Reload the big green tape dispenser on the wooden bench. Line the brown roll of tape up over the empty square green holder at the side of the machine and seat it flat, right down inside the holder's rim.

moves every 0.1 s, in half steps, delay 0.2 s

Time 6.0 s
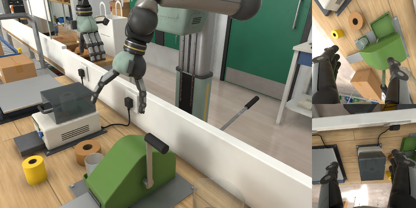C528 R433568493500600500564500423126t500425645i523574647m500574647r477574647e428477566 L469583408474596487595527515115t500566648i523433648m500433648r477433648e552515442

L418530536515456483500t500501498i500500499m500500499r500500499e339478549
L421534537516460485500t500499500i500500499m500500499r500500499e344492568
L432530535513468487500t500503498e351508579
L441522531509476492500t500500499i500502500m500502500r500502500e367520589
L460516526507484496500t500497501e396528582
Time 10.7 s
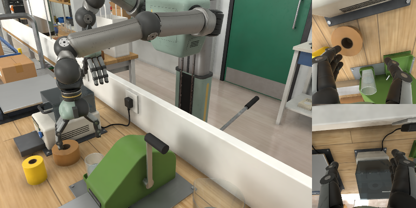C528 R433594493500600500564500423126t500425645i523574647m500574647r477574647e428504567 L434623420502600495596500529107t500562646i523437647m500437647r477437647e492539472

L492498505493552500500t500493501i500503501m500504501r500504501
L492498505494552502500t500501500i500499500m500499500r500499500e506500494
L492500505494552502500t500497500i500502500m500502500r500502500e505510492
L492502503494550502500t500503499i500499499m500499499r500499499e509504487
L491500504492552503500t500500499i500499500e511504488
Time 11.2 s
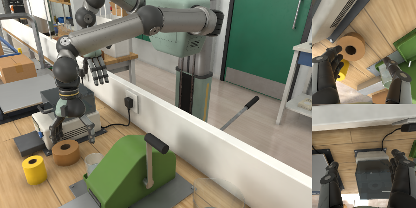C528 R433594493500600500564500423126t500425645i523574647m500574647r477574647e428504567 L430623420497599489598500479103t500560646i523439647m500439647r477439647e496535469

L489498505493552504500t500495500i500502500m500502500r500502500e511508488
L488500508495552503500t500501500i500501500m500501500r500501500e508512490
L487500506495548503500e504510495
L487500506497538502500
L491496504498526504500
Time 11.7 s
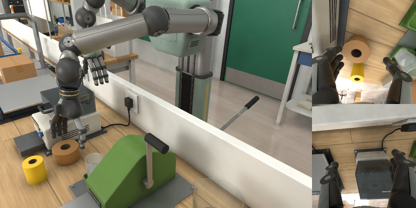C528 R433594493500600501564500423126t500425645i523574647m500574647r477574647e428504567 L427624421489598487575500434101t500559646i523440647m500440647r477440647e500535465

L496496505499512503500t500501499
hold
hold
hold
hold
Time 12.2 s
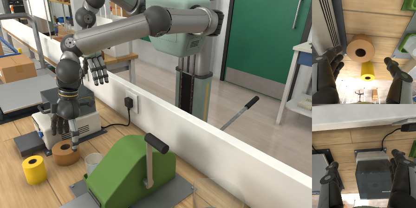C528 R433594493500600501564500423126t500425645i523574647m500574647r477574647e428504567 L424623421485598488564500423104t500561645i523440647m500440647r477440647e501534464

hold
hold
L505500504
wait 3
L494504506
L488512508
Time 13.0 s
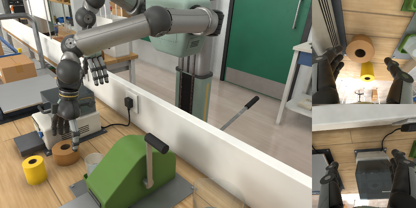C528 R433594493500600501564500423126t500425645i523574647m500574647r477574647e428504567 L425624421485598488564500423104t500561645i523440647m500440647r477440647e501534464

L487524506
L491530504
L496534505
L502532503
L504526502
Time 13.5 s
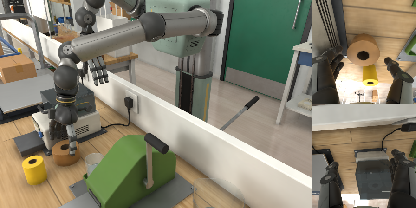C528 R433594493500600501564500423126t500425645i523574647m500574647r477574647e428504566 L421631421485598488564500423104t500561645i523440647m500440647r477440647e496541468

L505522504
L505510504
hold
hold
Lt500498500i500501500m500501500r500501500
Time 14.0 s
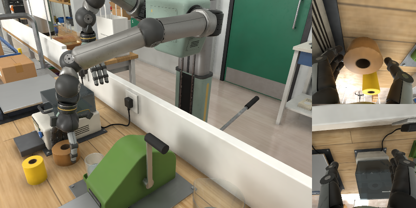C528 R433594493500600500564500423126t500425645i523574647m500574647r477574647e428504567 L421636421485598488564500423103t500561645i523440647m500440647r477440647e495544469

Lt500495500i500504500m500505500r500505500
Lt500491500i500507500m500508500r500508500
Lt500489500i500510500m500510500r500510500
Li500511500m500511500r500511500
Lt500494500i500511500m500499500r500510500
Lt500507500i500504500r500505500
Lt500504500i500499500m500501500r500499500
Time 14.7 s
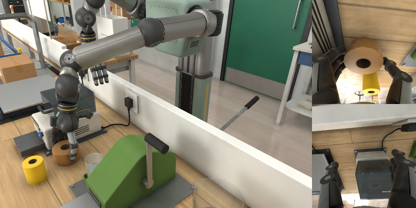C528 R433594493500600500564500423126t500425645i523574647m500574647r477574647e428504567 L421636421485598488564500423086t500552645i523452647m500448647r477452647e496544468

Lt500489501i500505500m500509500r500505500
Lt500473499i500513499m500516500r500513499
Lt500464495i500519498m500520499r500518498
Lt500467495r500517498
L503498505t500464493i500521497m500523498r500521497
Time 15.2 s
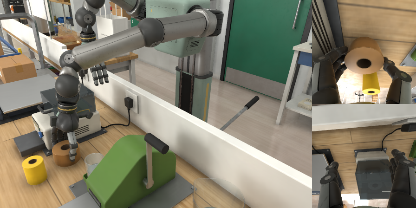C528 R433594493500600501564500423126t500425645i523574647m500574647r477574647e428504566 L421636421485598488564500423083t500551645i523454647m500450647r477456647e496544468

Li500521498
Lt500465494
Lt500466495i500520498m500522499r500519498
Lt500467495i500519498m500521499
L505496504t500469496i500518498m500520499r500518498
L506486501
L509472499498498501500r500517498
L520450494498494501500t500470496m500519499
L533436493500488500500
L548448497500470500500
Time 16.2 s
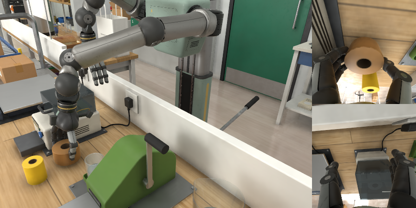C528 R433594493500600501564500423126t500425645i523574647m500574647r477574647e428504567 L422632420485598487565500424083t500551645i523455647m500450646r477456646e498540466

L561472506500454500500
L564486506502448499500
L561490506502446499500
L555496507500448500500i500517499e527496483
L550498508500448500500e520500487
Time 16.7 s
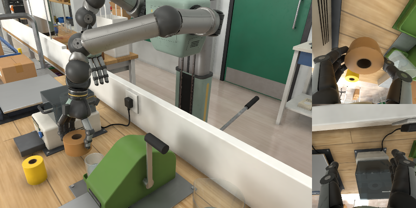C528 R433594493500600501564500423126t500425645i523574647m500574647r477574647e428504567 L437623419490598483588501452083t500551645i523455646m500450646r477456646e512533456

L549498506500446500500e513500491
L549496506500446500500e513492494
L552494507502446499500e509488496
L555496507502446499500e516488495
L556498506500448500500e519490493
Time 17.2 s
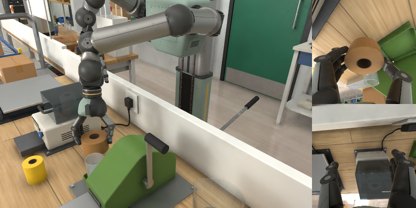C528 R433594493500600501564500423126t500425645i523574647m500574647r477574647e428504567 L451623420500598480600501502083t500551645i523455647m500450646r477456646e520531452

L564500504500448500500e525488491
L564502504500454500500e530496488
L560504501500464500500e533504486
L558508498500474500500e533508486
L554508496502480499500e533506488
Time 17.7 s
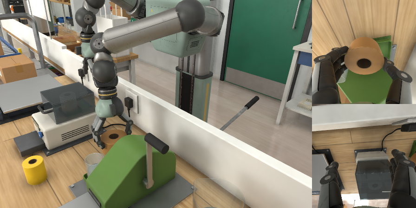C528 R433594493500600501564500423126t500425645i523574647m500574647r477574647e428504567 L467624421508598483588501547083t500551645i523455647m500450646r477456646e530528448

L542506494502486499500
L527506497500492500500
L514502500
hold
hold
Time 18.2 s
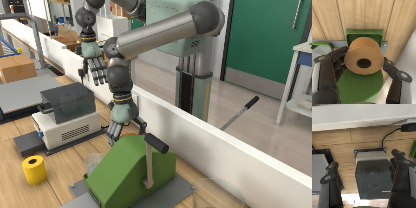C528 R433594493500600501564500423126t500425645i523574647m500574647r477574647e428504567 L479627419511598485580501559083t500551645i523455647m500450646r477456646e538529446

L500496504
hold
L501500502
L500504500
L498512501
L499516503
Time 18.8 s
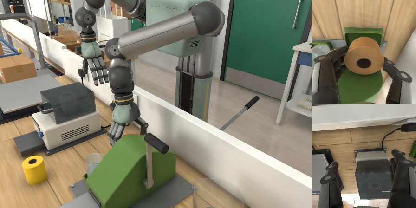C528 R433594493500600501564500423126t500425645i523574647m500574647r477574647e428504567 L479628419511598485580500559083t500551645i523455647m500450646r477456646e537530445

L499518503
L498518504
L500514504
L502508503
L502504503
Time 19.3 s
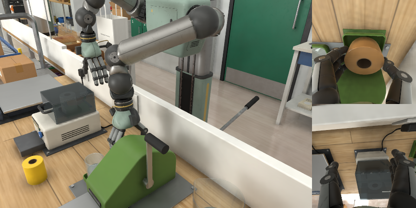C528 R433594493500600501564500423126t500425645i523574647m500574647r477574647e428504567 L478634419511598485581500559083t500551645i523455647m500450646r477456646e536533445

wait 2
Lt500485500i500508500m500509500r500508500
Lt500499500i500500501m500500501r500500501
L499502503t500501500i500499500m500499500r500499500
hold
L502500503i500499500m500499500r500499500
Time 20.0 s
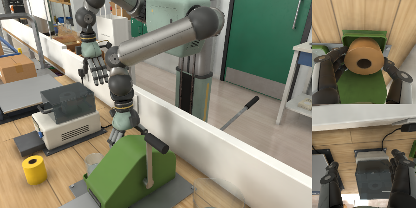C528 R433594493500600501564500423126t500425645i523574647m500574647r477574647e428504566 L478634418510598485581501559086t500553644i523454647m500449647r477455647e536533445

L502494503t500499500
L502484503t500503500i500496500m500496500r500496500
L499472503t500501501m500498500
L498452504t500504501i500494500m500496500r500492500
L494432509t500499500i500498500m500499500r500496500e490456511
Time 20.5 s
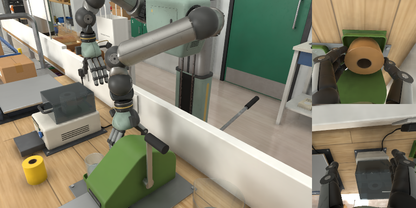C528 R433594493500600501564500423126t500425645i523574647m500574647r477574647e428504567 L478632418511598485581500559090t500555644i523451647m500447647r477453647e536532445

L486414511t500502500i500496500m500496500r500495500e481430522
L476408515t500499500i500498500m500498500r500498500e474434526
L471414518t500504500i500495500m500495500r500495500e468444528
L471432518t500501500i500498500m500498500r500498500e465456527
L478454514t500504500i500496500m500496500r500496500e471474521
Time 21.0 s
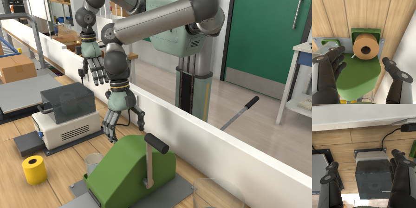C528 R433594493500600501564500423126t500425645i523574647m500574647r477574647e428504567 L474612421510598485581501559095t500556645i523446647m500443647r477446647e533516450

L488474510t500507500i500493500m500493500r500493500
L497488507t500510500i500490500m500490500r500490500
Lt500511500i500489500m500490500r500489500
Lt500509501i500489500m500491500r500490500
Lt500509500i500492500m500495500r500492500
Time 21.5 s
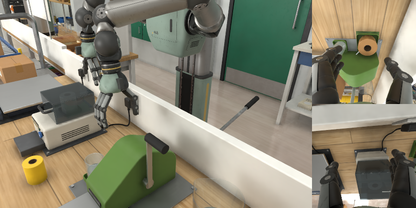C528 R433594493500600501564500423126t500425645i523574647m500574647r477574647e428504566 L470603423511598485581500559115t500565645i523436647m500433647r477436647e531512453

hold
Li500499500
L499498503
L498498504
hold
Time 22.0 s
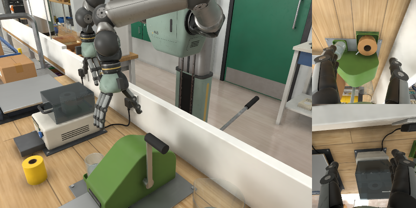C528 R433594493500600501564500423126t500425645i523574647m500574647r477574647e428504566 L470603423511598485581500559126t500575645i523426647m500426647r477426647e531512453

L499498503
hold
hold
hold
hold
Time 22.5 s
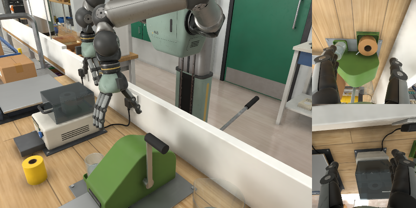C528 R433594493500600501564500423126t500425645i523574647m500574647r477574647e428504566 L469603423511598485580500559126t500576645i523426647m500426647r477426647e530512453

hold
hold
hold
hold
hold
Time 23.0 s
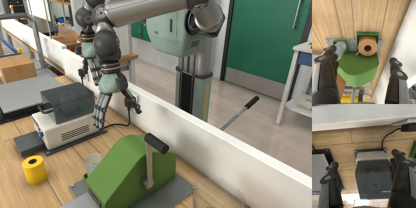C528 R433594493500600501564500423126t500425645i523574647m500574647r477574647e428504566 L469603423511598485581500559126t500576645i523426647m500426647r477426647e530512453

done
